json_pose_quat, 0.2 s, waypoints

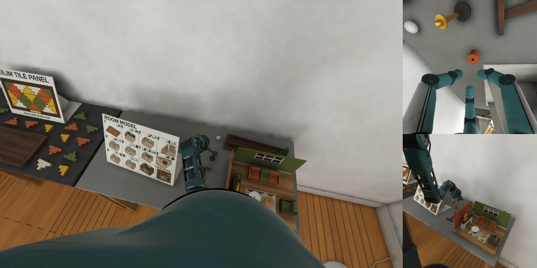R 533 163 105, 28 29 -92, -71 70 0, 33, tips 0 -25 153, 21 12 153, -21 12 152. Base. Camera 99 18 922, 54 13 -83, 24 -97 0
{"arm": {"position": [0.533, 0.163, 0.105], "rotation": [0.189, -0.378, 0.903, 0.081], "gripper": 0.033, "thumb": [0.000, -0.025, 0.153], "index": [0.021, 0.012, 0.153], "middle": [-0.021, 0.012, 0.152]}, "base": [0.000, 0.000, 0.000]}

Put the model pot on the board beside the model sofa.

{"arm": {"position": [0.534, 0.165, 0.077], "rotation": [0.177, -0.391, 0.900, 0.078], "thumb": [0.000, -0.025, 0.152], "index": [0.022, 0.012, 0.153], "middle": [-0.022, 0.012, 0.152]}}
